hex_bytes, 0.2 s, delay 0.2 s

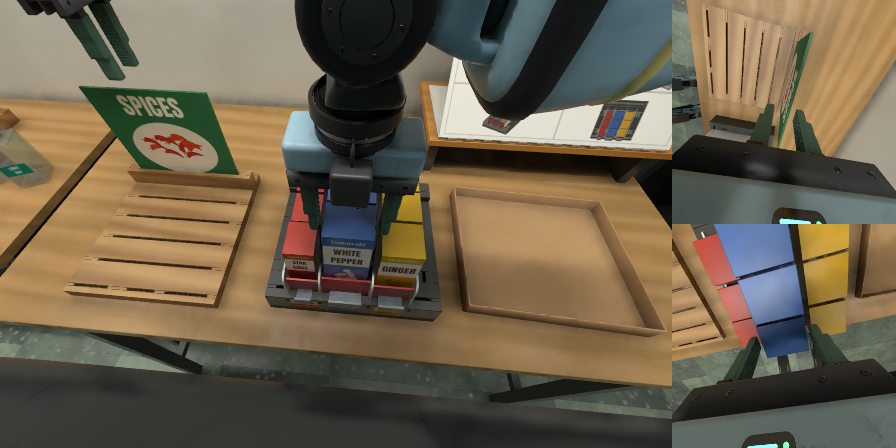R 15 262 192, 0 100 0, 100 0 -10, 69. L -295 190 404, 0 100 0, 8 0 100, 28. Base. Camera 1277, 0 81 58, 100 0 0

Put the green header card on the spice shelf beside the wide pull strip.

80680176B8008008005FA800800800800800800BF1800800800
